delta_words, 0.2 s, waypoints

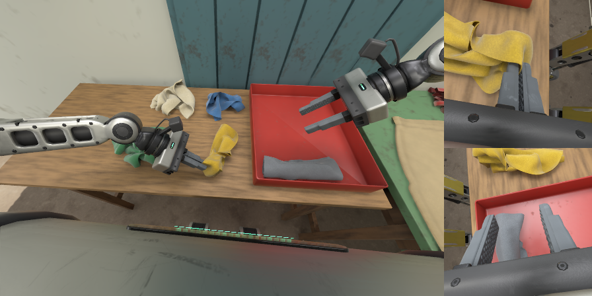R 212 271 254, -70 71 4, 5 -1 100, 50. L -58 390 186, 73 67 -11, -15 0 -99, 2. Base. Head 5 58. Camera 1268, 0 85 53, 100 0 0

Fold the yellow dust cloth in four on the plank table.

R right 0 L right 2 up 31 away 10 tipright 1 close 2 B500500500
